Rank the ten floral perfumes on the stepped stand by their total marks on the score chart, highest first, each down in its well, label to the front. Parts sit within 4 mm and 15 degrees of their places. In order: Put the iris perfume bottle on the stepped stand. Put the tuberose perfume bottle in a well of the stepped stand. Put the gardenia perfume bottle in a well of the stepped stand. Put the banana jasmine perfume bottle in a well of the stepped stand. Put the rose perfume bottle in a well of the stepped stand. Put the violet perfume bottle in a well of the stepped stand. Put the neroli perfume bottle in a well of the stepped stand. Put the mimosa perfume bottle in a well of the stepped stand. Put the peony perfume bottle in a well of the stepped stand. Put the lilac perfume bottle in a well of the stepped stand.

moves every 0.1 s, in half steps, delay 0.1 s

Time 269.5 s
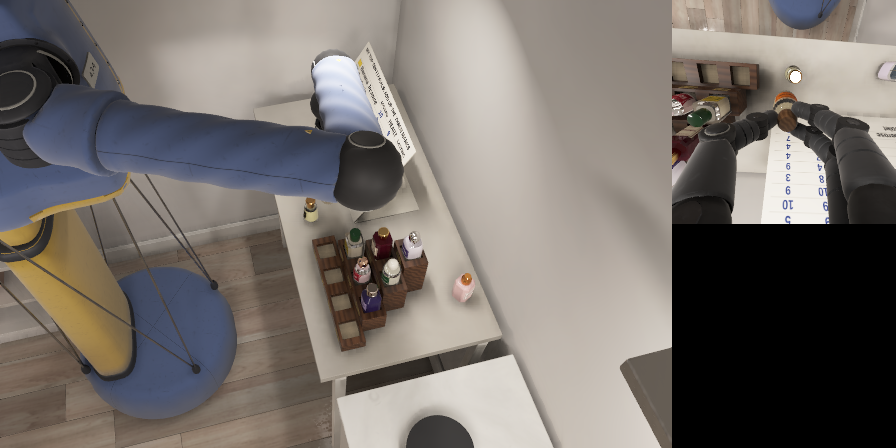C557 R497818488501600501475500597014t500482676i515519677m485518678e507687391

R499512421
R498512427498500500500e476508427
R496516436e478508439
R495520444e479512447
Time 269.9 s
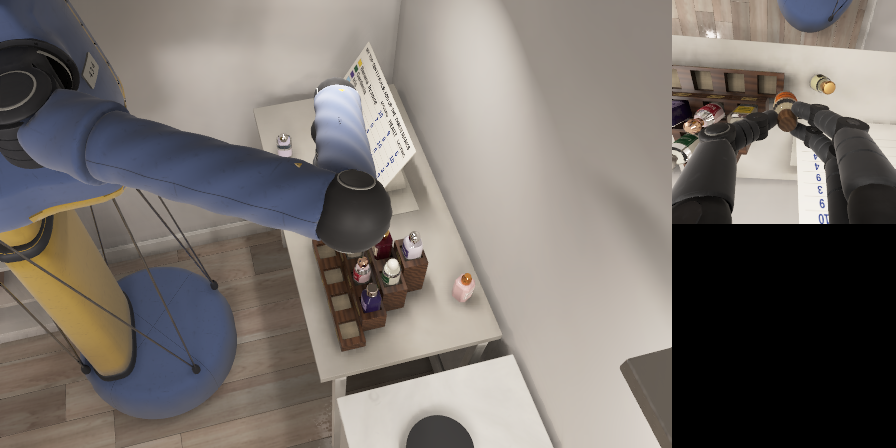C557 R497822472500600500475500597014t500482676i515519677m485518678e502689376

R495522454e482516454
R492524465e482518462
R492526477e490522475
R496528487
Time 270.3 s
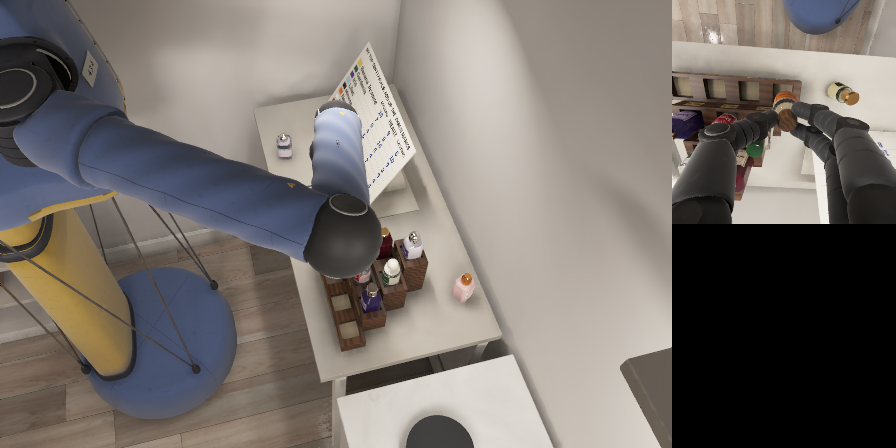C557 R495828464500600500475500597014t500482676i515519677m485518678e499693369

R499520496
R498520500
R496512503
R496504503
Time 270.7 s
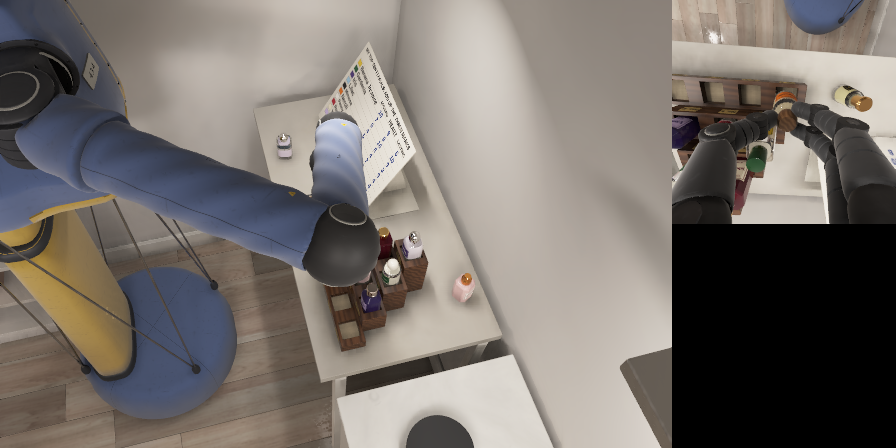C557 R496833463500600499475501597014t500482676i515519677m485518678e499696369

R496500501e499498494
hold
R498496502
hold
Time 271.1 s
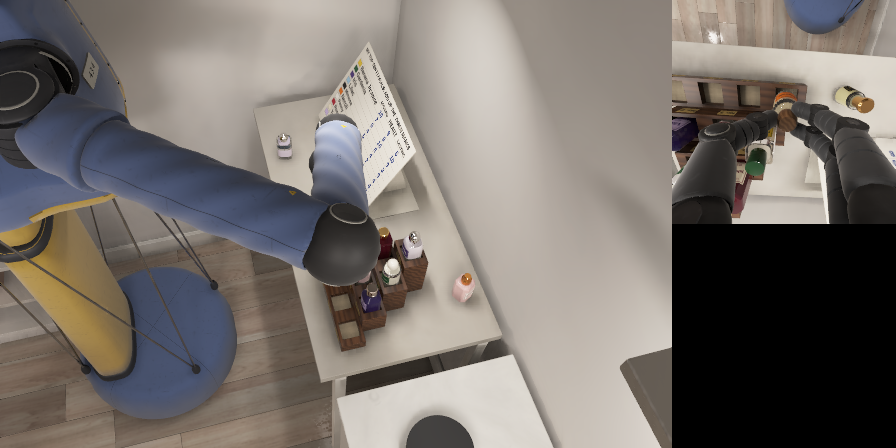C557 R496833463500600500475500597014t500482676i515519677m485518678e499696369

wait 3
R496498503
R496500503500502500500
R496500503
R496502503
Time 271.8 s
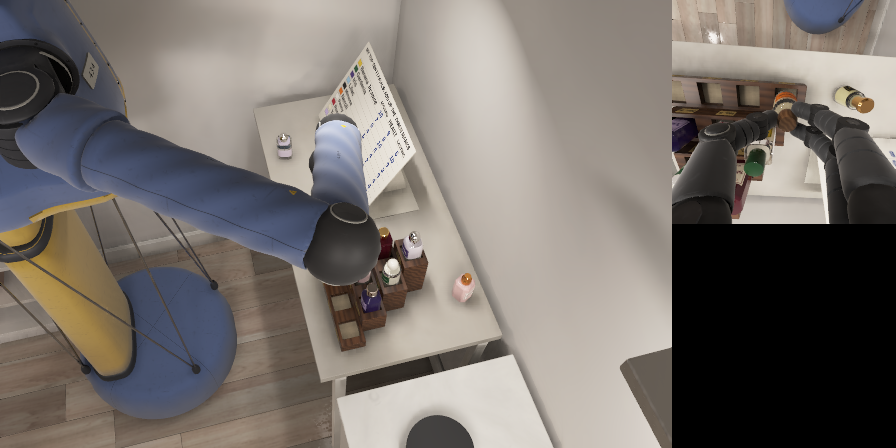C557 R496834463500600500475500597014t500482676i515519677m485518678e500696370

R496502503
R498504502
R498504502
R498504500
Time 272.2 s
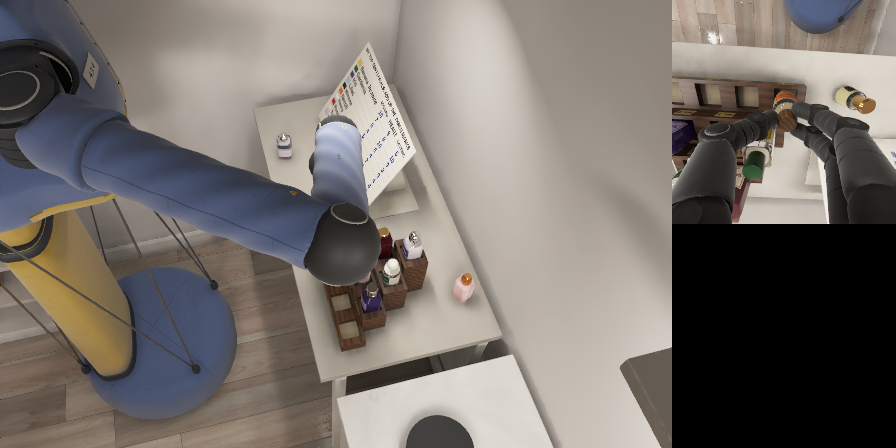C557 R496835464500600500475500597014t500482676i515519677m485518678e500697370

R496504501
R496504501
R496504503
R498502502
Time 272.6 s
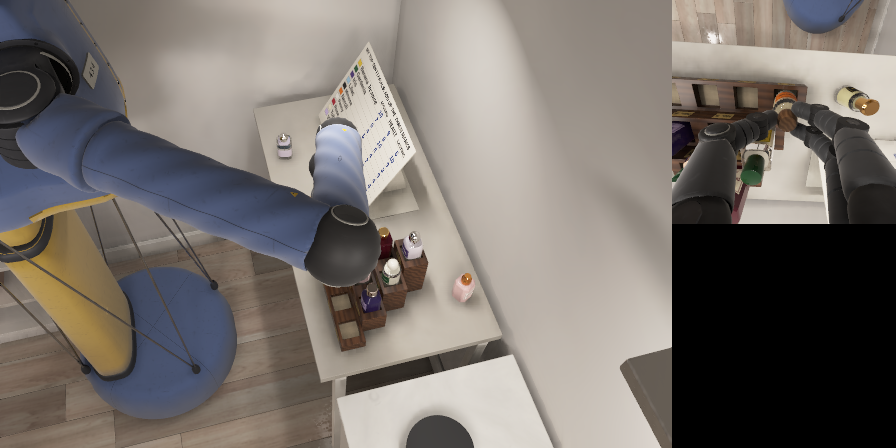C557 R496837464500600500475500597014t500482676i515519677m485518678e500698370

R498502500
R498502500
hold
R496500503
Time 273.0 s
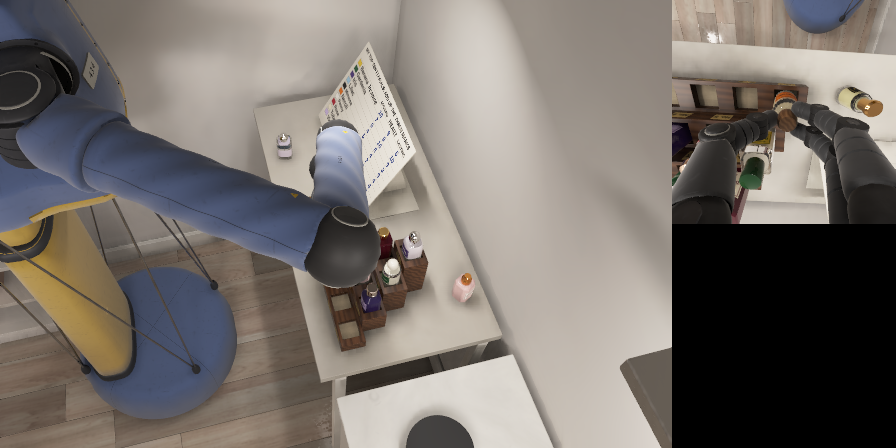C557 R496838463500600500475500597014t500482676i515519677m485518678e500699370

R496502503
R498496502
hold
hold
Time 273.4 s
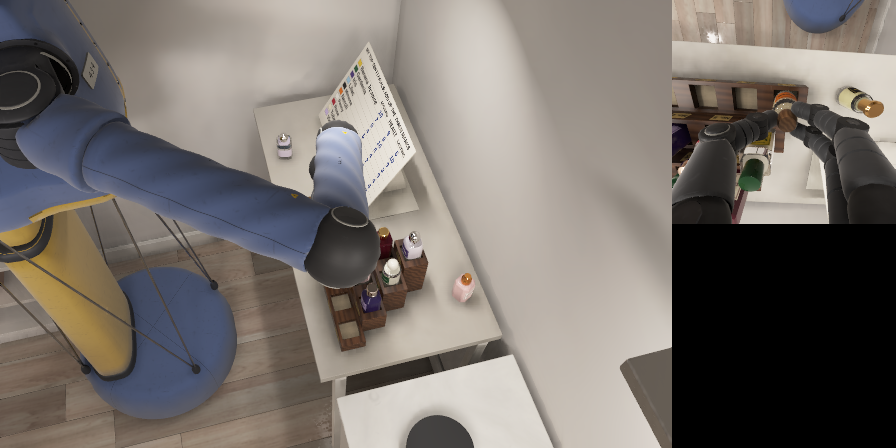C557 R496838464500600500475500597014t500482676i515519677m485518678e500699370

hold
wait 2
Rt500509497i500493498
Rt500504499i500497499m500497499
Rt500499500i500501500m500501500
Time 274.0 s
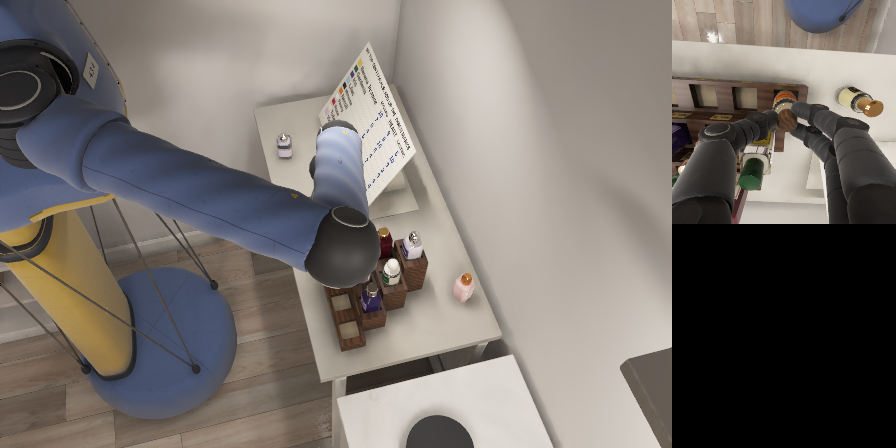C557 R496838464500600500475500597014t500481676i515519677m485518678e500699370

Rt500498500i500502500m500502500
Rt500497500i500503500m500503500
Rt500497500i500504500m500504500
R496498501t500491500i500509500m500509500
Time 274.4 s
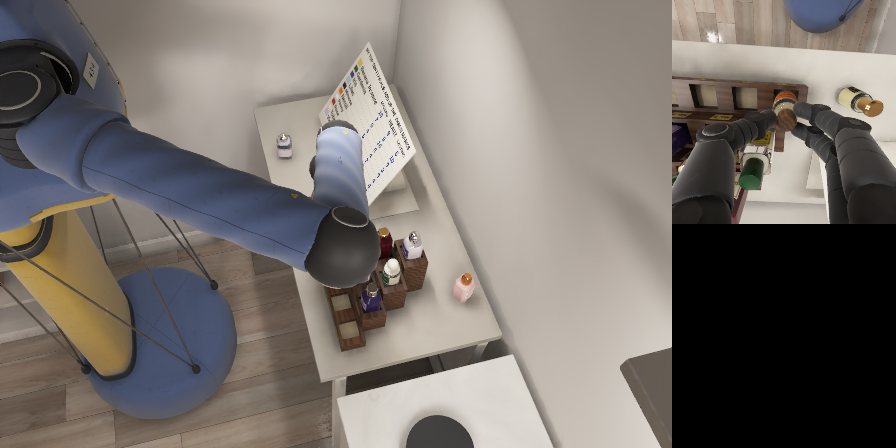C557 R496838464500600500475500597022t500477677i515523677m485522678e500699370

Ri500507500
hold
Ri500502501
hold
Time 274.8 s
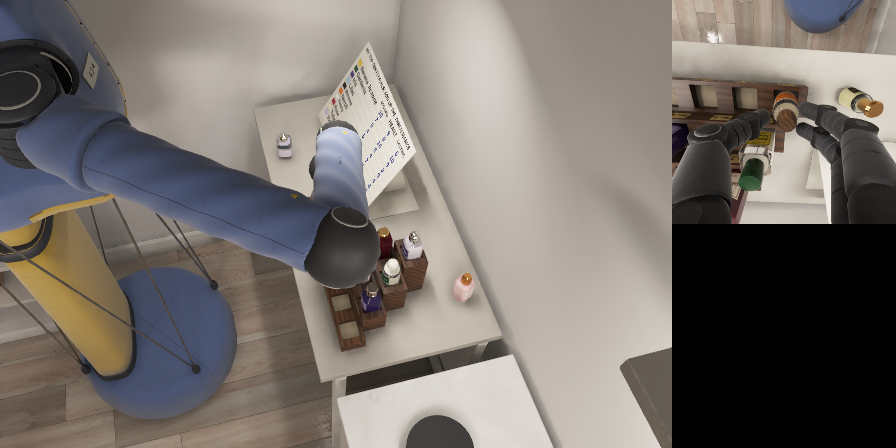C557 R495838463500600500475500597036t500470677i515529678m485528678e500699370

R498492502
R496486503
R496476503
R496464503
R496458501
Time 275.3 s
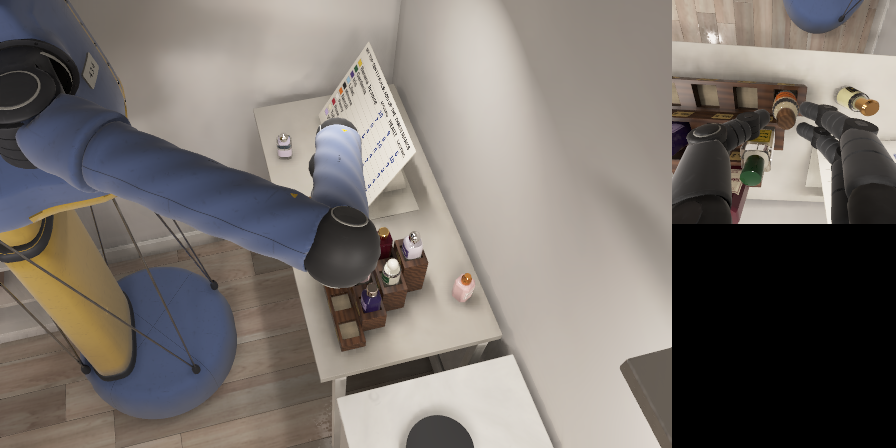C557 R495835464500600500475500597037t500470677i515529678m485529678e499697369

R496458501
R498466500
R498478500
R498488502500500500500
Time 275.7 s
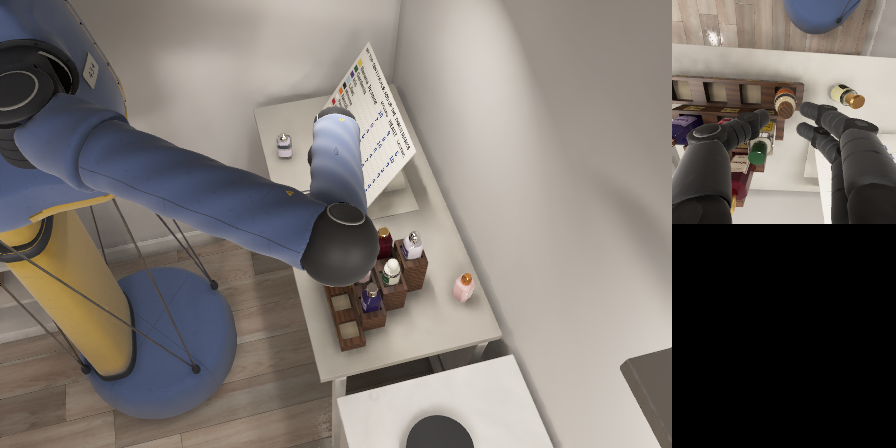C557 R495827463500600500475500597037t500470677i515529678m485529678e499693368

hold
hold
R495498507500502500500
R492498513500506500500e506500509
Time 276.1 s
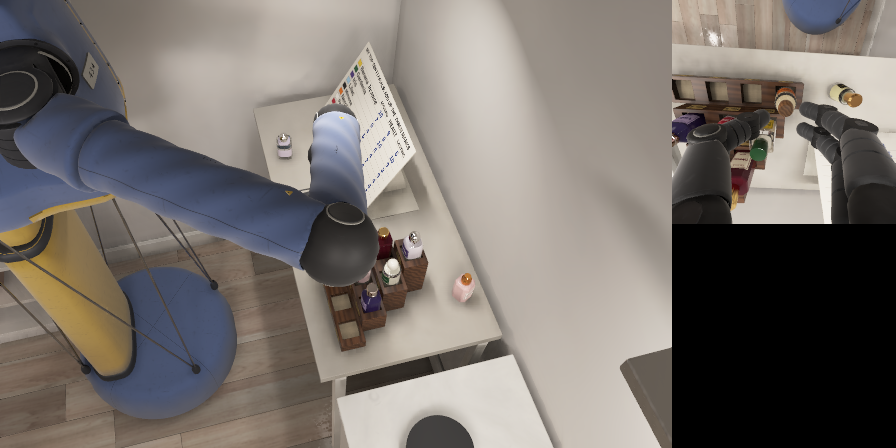C557 R495826464500600500476500597037t500470677i515529678m485529678e499693368

R488496524500510500500e512498522
R485496535500514500500
R481496546500520500500
R479496556500524500500
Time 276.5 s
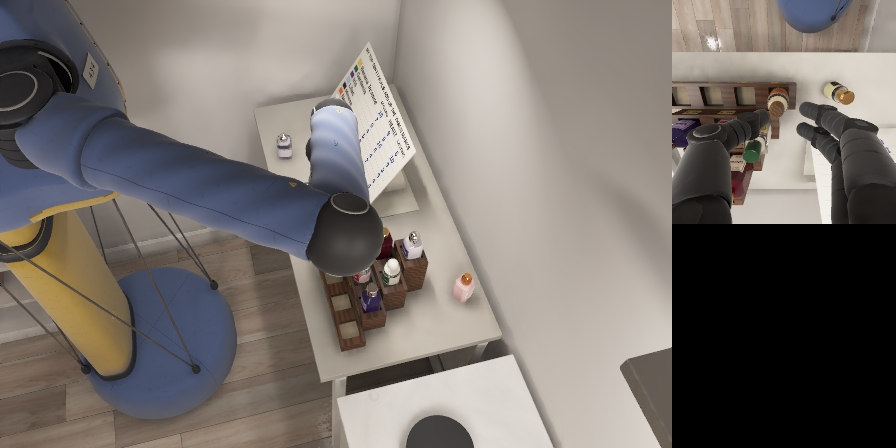C557 R493826469500600500484500599037t500470677i515529678m485529678e502693375

R474496565500528500500
R470498568500532500500e523510565
R470502568500532500500
R474506563500528500500
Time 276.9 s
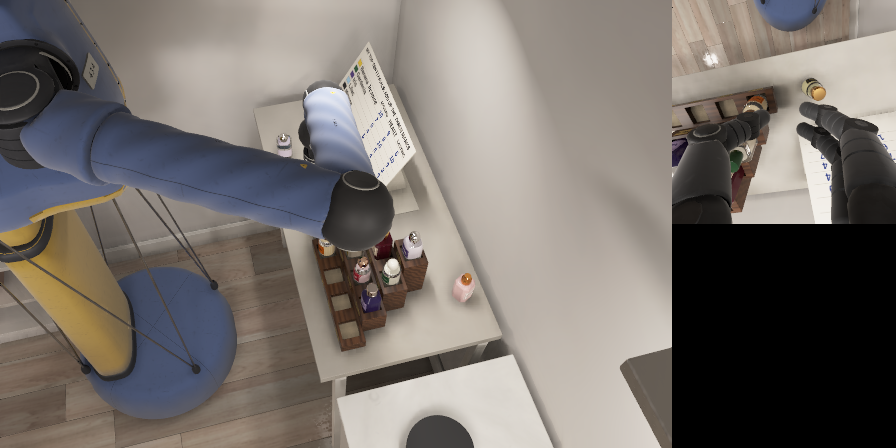C557 R488827483500600500506500600037t500470677i515529678m485529678e507696390

R478520554500522500500
R484536541500518500500
R490544524500512500500
R494544511
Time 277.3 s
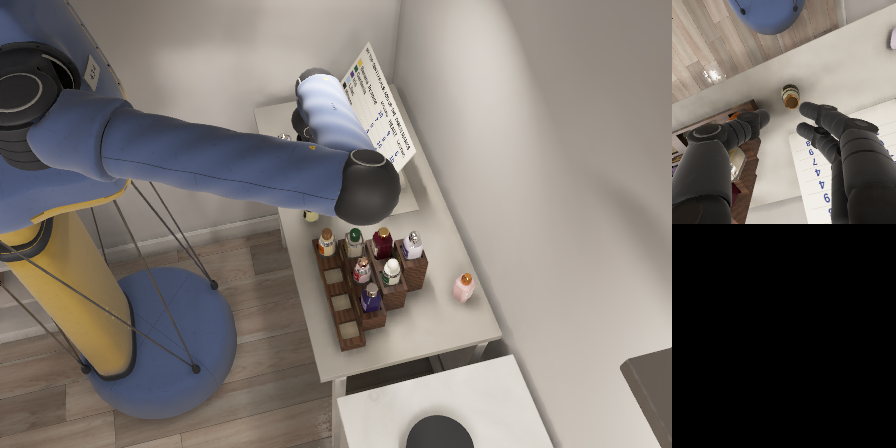C557 R484832493500600499522501598037t500470677i515529678m485529678e509703400

R497540505
R496532503e497522496
R496526503e498516498
R494522503e498516498
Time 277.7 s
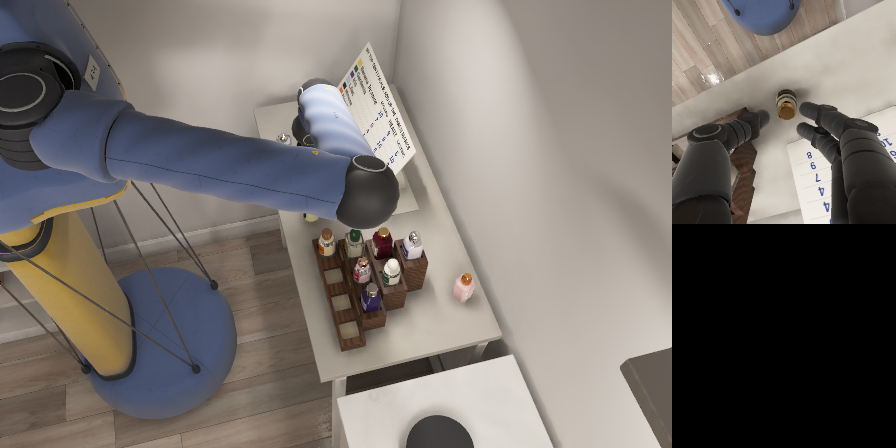C557 R484840494499600499523501597037t500470677i515529678m485529678e509708402

R494518503e498518498
R498508502e499508492
Re499504492
R498498500
